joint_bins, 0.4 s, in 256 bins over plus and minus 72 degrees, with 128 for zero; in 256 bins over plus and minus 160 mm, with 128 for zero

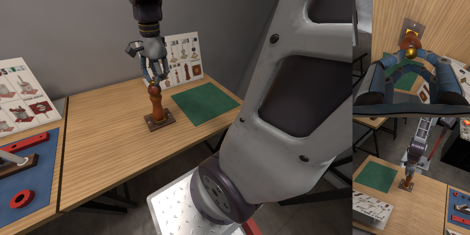R joints -3 1 116 0 63 -18, 702 23 230, 0 0 -100, 93 36 0, 18, tips 18 -17 146, 18 17 147, -18 5 142, -18 -5 142. Torso joints 355. Camera 299 153 483, 57 -31 -76, -48 -88 0

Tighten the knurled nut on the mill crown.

128 128 128 128 128 135 6 128 128 128 128 128 128 128 128 128 128 128 128 128
